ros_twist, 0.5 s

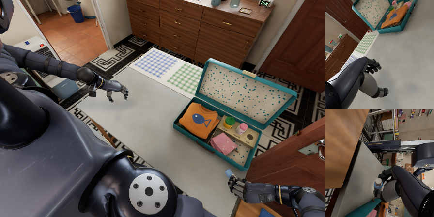R 344 -456 80, 37 59 -72, -85 53 0, 24, tips 15 29 124, 22 68 126, 4 69 125, -12 63 122, -28 65 109. L 377 256 113, 0 0 -100, -80 59 0, 62, tips 15 -9 125, 21 -85 125, 4 -86 126, -12 -85 122, -27 -88 109. Base. Camera 87 -258 765, 47 33 -82, 57 -82 -1

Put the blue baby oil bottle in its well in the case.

right_twist: {linear: {x: 0.003, y: 0.011, z: 0.022}, angular: {x: -0.15, y: 0.14, z: -0.18}}
right_gripper: {position: 0.010}
right_thumb: {thumb_x: 0.000, thumb_y: 0.000, thumb_z: 0.000}
right_index: {index_x: 0.000, index_y: 0.000, index_z: 0.000}
right_middle: {middle_x: 0.000, middle_y: 0.000, middle_z: 0.000}
right_ring: {ring_x: 0.000, ring_y: 0.000, ring_z: 0.000}
right_little: {little_x: 0.000, little_y: 0.000, little_z: 0.000}
left_twist: {linear: {x: 0.000, y: 0.000, z: 0.000}, angular: {x: 0.00, y: 0.00, z: 0.00}}
left_gripper: {position: 0.062}
left_thumb: {thumb_x: 0.000, thumb_y: 0.000, thumb_z: 0.000}
left_index: {index_x: 0.000, index_y: 0.000, index_z: 0.000}
left_middle: {middle_x: 0.000, middle_y: 0.000, middle_z: 0.000}
left_ring: {ring_x: 0.000, ring_y: 0.000, ring_z: 0.000}
left_little: {little_x: 0.000, little_y: 0.000, little_z: 0.000}
cmd_vel: {linear: {x: 0.000, y: 0.000}, angular: {z: 0.000}}
